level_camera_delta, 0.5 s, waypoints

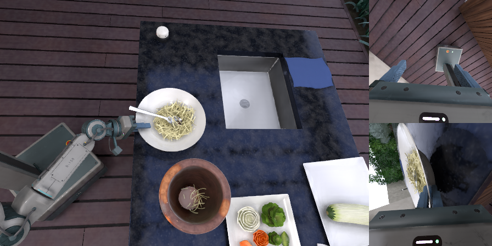R -64 857 347, 83 49 29, -46 87 -17, 7. L -708 477 907, 0 100 0, 73 0 -68, 110. Camera 1840, 10 91 39, 99 -11 0

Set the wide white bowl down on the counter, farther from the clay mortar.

R529487624503497492493 L498500501500500500500
